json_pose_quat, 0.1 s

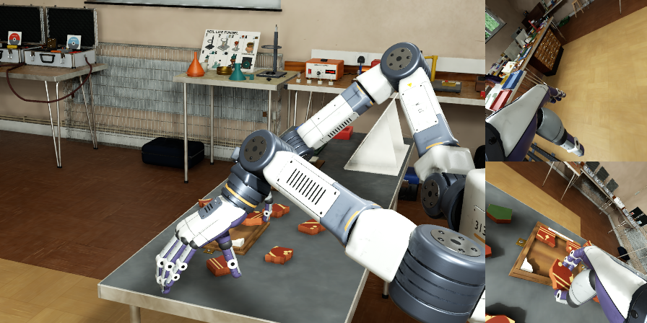R 356 -646 72, 0 0 -100, 64 -77 0, 45, tips 15 16 124, 24 76 125, 6 76 125, -10 42 56, -22 42 51. L 619 -88 218, 0 0 -100, -100 0 0, 96, tips 15 12 123, 21 -106 124, 4 -106 125, -13 -107 122, -28 -104 102. Base. Camera 796 766 688, -26 -92 -30, -96 27 2
{"right": {"position": [0.356, -0.646, 0.072], "rotation": [0.001, -0.941, -0.339, 0.002], "gripper": 0.045, "thumb": [0.015, 0.016, 0.124], "index": [0.024, 0.076, 0.125], "middle": [0.006, 0.076, 0.125], "ring": [-0.010, 0.042, 0.056], "little": [-0.022, 0.042, 0.051]}, "left": {"position": [0.619, -0.088, 0.218], "rotation": [0.000, -0.707, 0.707, 0.000], "gripper": 0.096, "thumb": [0.015, 0.012, 0.123], "index": [0.021, -0.106, 0.124], "middle": [0.004, -0.106, 0.125], "ring": [-0.013, -0.107, 0.122], "little": [-0.028, -0.104, 0.102]}, "base": [0.000, 0.000, 0.000]}

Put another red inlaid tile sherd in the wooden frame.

{"right": {"position": [0.384, -0.636, 0.073], "rotation": [0.001, -0.911, -0.412, -0.002], "gripper": 0.030, "thumb": [0.017, 0.038, 0.119], "index": [0.023, 0.064, 0.123], "middle": [0.006, 0.065, 0.122], "ring": [-0.011, 0.042, 0.057], "little": [-0.021, 0.042, 0.051]}}
